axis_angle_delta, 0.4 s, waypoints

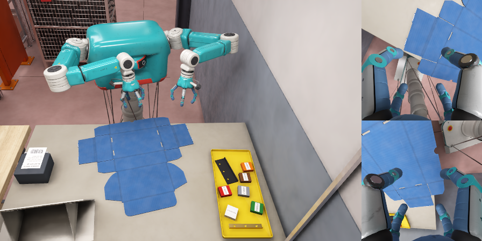R 365 -50 171, 17 10 -98, -38 92 3, 84, tips 0 -50 123, 48 0 123, 0 48 123, -48 0 123. L 430 181 185, 20 -16 -97, 87 -42 25, 84, tips 0 50 123, 48 0 123, 0 -48 123, -48 0 123. Base. Camera 1394 -239 1061, -66 29 -70, 34 94 7

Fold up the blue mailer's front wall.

right position: -1.1 -0.9 -3.3; rotation: 0.15 -0.44 0.89 5.3; gripper: 7.1; thumb: 0.0 0.6 0.0; index: -0.8 0.0 0.0; middle: 0.0 -0.7 0.0; ring: 0.8 0.0 0.0
left position: 2.0 -4.6 -2.7; rotation: -0.21 -0.08 0.97 14.6; gripper: 7.0; thumb: 0.0 -0.8 0.0; index: -0.9 0.0 0.1; middle: 0.0 0.8 0.1; ring: 0.8 0.0 0.1
base: 0.0 0.0 0.0
